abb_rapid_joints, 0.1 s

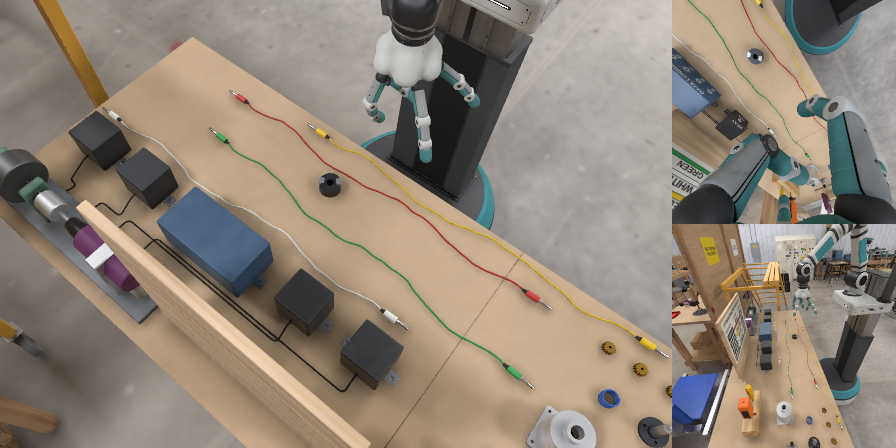R joints -17 12 118 0 50 -73, 487 130 342, 0 0 -100, 0 100 0, 158, tips 0 28 107, 37 -12 147, 69 95 129, -69 95 129, -37 -12 147. Torso joints 898. Base. Camera 1015 406 1008, -38 -29 -88, -62 78 1
MoveAbsJ [-17.4,12.0,117.9,0.1,50.2,-72.6], vmax, fine, tool0;
g_MoveTo 158.1;
Set_thumb [0.0,28.2,106.7];
Set_index [37.0,-12.4,146.8];
Set_middle [69.2,95.1,129.0];
Set_ring [-69.2,95.1,129.0];
Set_little [-37.0,-12.4,146.8];
Set_torso [898.2];
Set_base [0.0,0.0,0.0];

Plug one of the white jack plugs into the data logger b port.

MoveAbsJ [-17.6,12.1,117.8,-0.1,50.2,-72.3], vmax, fine, tool0;
g_MoveTo 157.8;
Set_thumb [0.0,28.2,105.9];
Set_index [36.6,-12.3,146.7];
Set_middle [69.2,95.2,128.9];
Set_ring [-69.2,95.2,128.9];
Set_little [-36.6,-12.3,146.7];
Set_base [0.1,-1.4,-0.1];
